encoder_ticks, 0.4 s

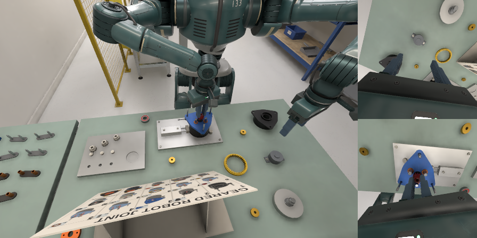R joints 102 22 -114 112 -87 68 60, 376 -50 119, 1 0 -100, 46 -89 0, 16. L joints 110 44 -116 95 -76 78 -103, 490 234 186, -1 1 -100, 50 -86 -1, 73. Torso joints 457. Base. Camera 825 -118 605, -65 -3 -76, -4 100 -1
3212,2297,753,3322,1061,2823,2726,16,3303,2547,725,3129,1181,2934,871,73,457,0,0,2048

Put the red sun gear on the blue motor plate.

3204,2295,748,3320,1052,2818,2728,9,3303,2547,725,3129,1181,2934,871,73,457,0,0,2048
